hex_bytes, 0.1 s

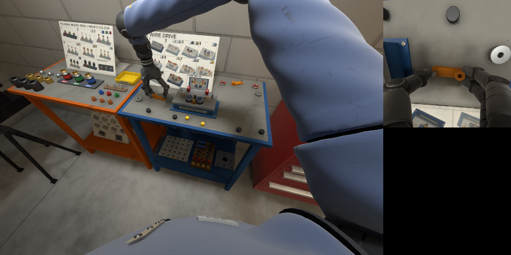R -196 506 664, 10 99 -3, -95 10 30, 65, tips 0 -44 177, 15 43 178, -15 43 178. Base. Camera 535, 0 77 63, 100 0 0

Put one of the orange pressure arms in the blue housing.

800800800800800800AD48008197FE8007E27FD8007D47FB800800800
